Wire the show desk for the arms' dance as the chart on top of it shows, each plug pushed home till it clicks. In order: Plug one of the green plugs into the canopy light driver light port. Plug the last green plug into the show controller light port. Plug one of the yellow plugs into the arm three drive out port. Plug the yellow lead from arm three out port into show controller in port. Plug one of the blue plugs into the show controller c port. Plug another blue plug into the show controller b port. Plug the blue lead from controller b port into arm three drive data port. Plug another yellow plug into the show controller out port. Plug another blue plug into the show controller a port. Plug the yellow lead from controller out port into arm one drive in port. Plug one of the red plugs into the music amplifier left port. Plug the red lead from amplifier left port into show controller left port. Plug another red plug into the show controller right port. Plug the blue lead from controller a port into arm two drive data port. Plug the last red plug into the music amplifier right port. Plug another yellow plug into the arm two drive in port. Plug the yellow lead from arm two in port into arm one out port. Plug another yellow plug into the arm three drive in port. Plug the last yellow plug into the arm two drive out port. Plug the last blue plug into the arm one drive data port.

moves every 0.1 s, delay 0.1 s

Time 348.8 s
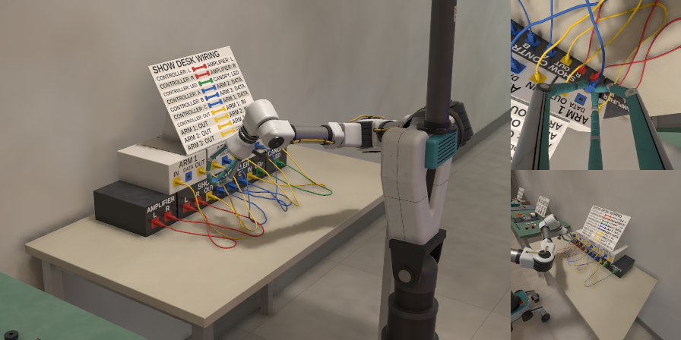C521 R469701758450581531447499415007t500478698i501502698m494501700e588665764

R485502507t500520494i475484486m532484483
Rt500518495i477485487m530485484
hold
hold
Ri476485487
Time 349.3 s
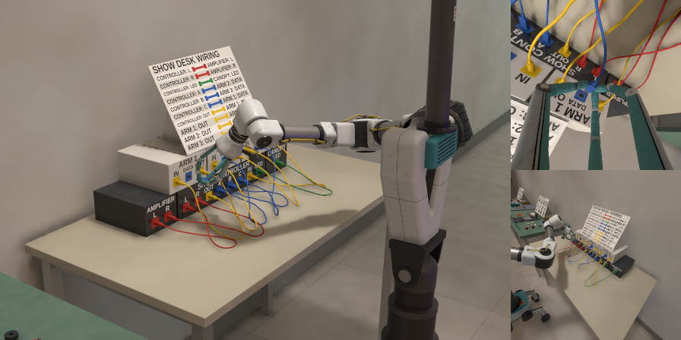C521 R462702761448580530449499414007t500478698i501502698m494501700e585665763

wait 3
R497499501
R494499503
R490499506500501499500
R488498506
R487498507500501498500
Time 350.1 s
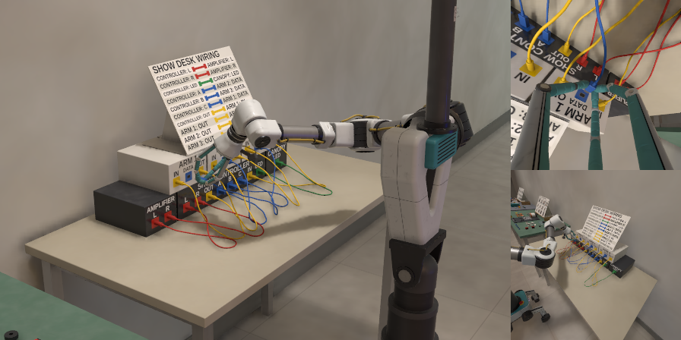C521 R460702763449580530448499414007t500478698i501502698m494501700e583664762

R488499507
R490499506
R492499504501501500500
R494498503
R495498502
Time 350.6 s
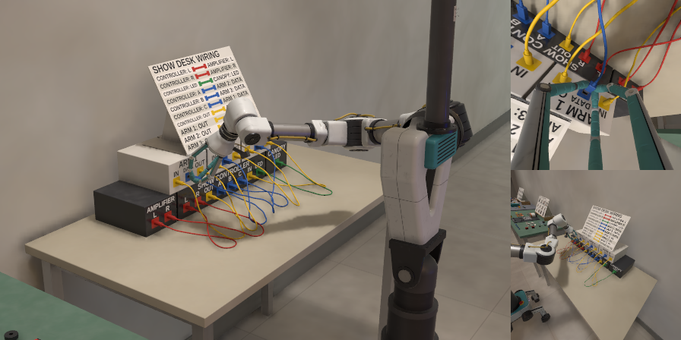C521 R456702766450581531447500415007t500478698i501502698m494501700e579663761

R495498502
R496498502
R496499502
R495499502t500520494i474484486m532484483
R494499503t500523492i471482483m535482480
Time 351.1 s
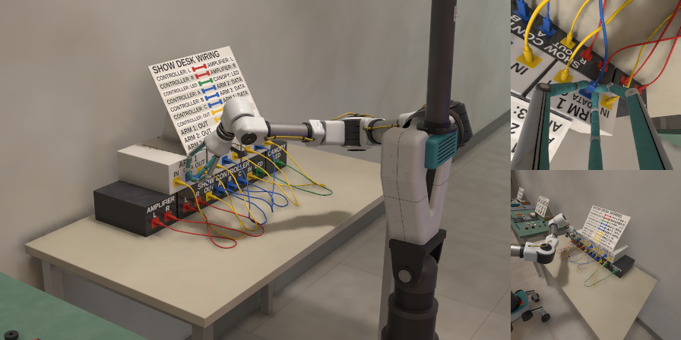C521 R454702767450581531447500415007t500478698i501502698m494502700e577663760

R494499504t500526491i468480480m538480477
R494499504t500527490i466479478m539479475
R494498504m539479476
R493499505
R492499505
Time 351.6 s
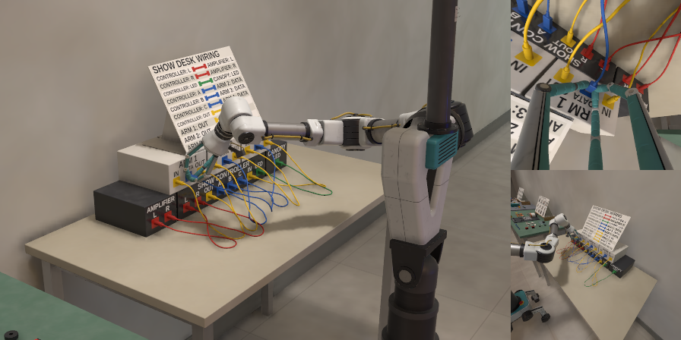C521 R453702768451581531447501415006t500479697i501502698m495502700e576662759

R491499506
R490499506
R491498505
R490498506
hold
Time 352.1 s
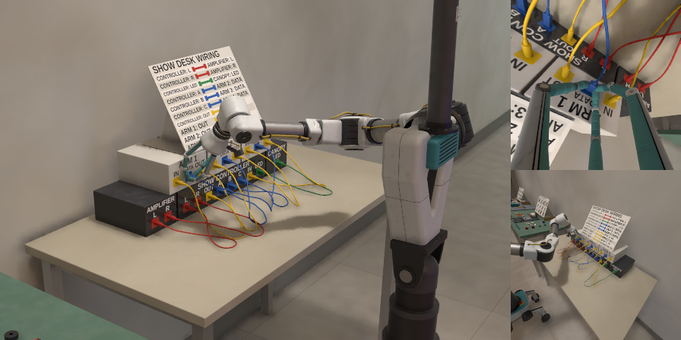C521 R451702768451581531447500415006t500479697i503501698m496501700e575662759

hold
hold
R495500504
R498500502
R500500500
